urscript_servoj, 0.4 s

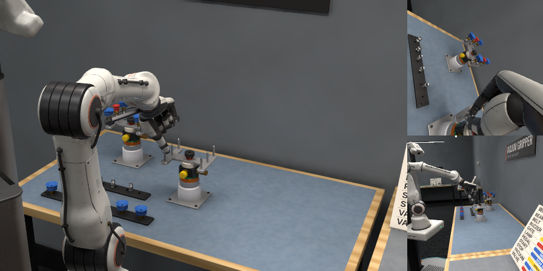R joints -37 -16 125 -11 29 -34, 477 295 190, 37 -14 -92, 50 86 7, 0, tips 21 54 176, 23 78 177, 9 63 92, -14 60 81, -30 58 74. Torso joints 405. Camera -455 -955 917, 60 69 -41, 76 -65 1
servoj([-0.6436, -0.2800, 2.1815, -0.1975, 0.5050, -0.6021])
rq_move(255)
set_thumb([0.021, 0.054, 0.176])
set_index([0.023, 0.078, 0.177])
set_middle([0.009, 0.063, 0.092])
set_ring([-0.014, 0.060, 0.081])
set_little([-0.030, 0.058, 0.074])
set_torso([0.405])

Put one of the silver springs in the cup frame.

servoj([-0.6459, -0.2763, 2.1942, -0.1986, 0.4862, -0.5892])
set_thumb([0.021, 0.056, 0.176])
set_index([0.023, 0.076, 0.177])
set_middle([0.009, 0.063, 0.095])
set_ring([-0.014, 0.059, 0.083])
set_little([-0.030, 0.057, 0.076])
